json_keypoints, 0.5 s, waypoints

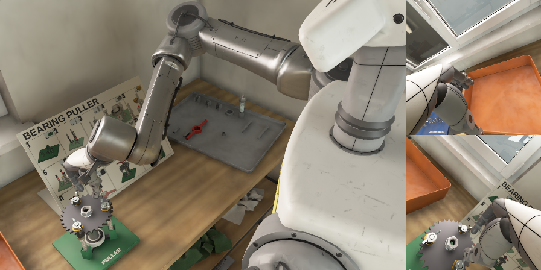R 596 -11 192, 0 -1 -100, 100 -9 0, 18, tips 15 27 134, 16 75 135, 7 47 80, -11 43 71. L 596 375 342, 0 0 -100, -99 -11 0, 104, tips 9 10 133, 25 -112 135, 6 -113 135, -11 -113 131. Base. Camera 88 408 854, 33 -70 -63, -91 -42 0
{"right": {"points": [595.7, -9.5, 312.3, 576.6, -8.8, 192.3, 614.8, -12.2, 192.3], "thumb": [14.6, 26.5, 133.9], "index": [16.1, 75.1, 135.4], "middle": [6.9, 47.1, 79.7], "ring": [-10.7, 43.5, 71.0]}, "left": {"points": [596.3, 375.0, 461.6, 534.3, 368.5, 341.9, 657.3, 382.0, 341.3], "thumb": [8.8, 9.9, 133.1], "index": [24.9, -112.5, 134.8], "middle": [6.5, -112.6, 135.3], "ring": [-11.4, -113.3, 131.3]}, "base": [0.0, 0.0, 0.000]}

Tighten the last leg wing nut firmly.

{"right": {"points": [558.1, -19.6, 302.2, 540.8, -28.7, 182.3, 574.6, -10.7, 182.2], "thumb": [14.5, 26.7, 133.9], "index": [15.9, 74.9, 135.4], "middle": [6.8, 47.4, 79.8], "ring": [-10.7, 43.5, 71.1]}, "left": {"points": [596.3, 374.8, 461.5, 534.3, 368.5, 341.8, 657.2, 382.0, 341.2]}, "base": [0.0, 0.1, 0.000]}
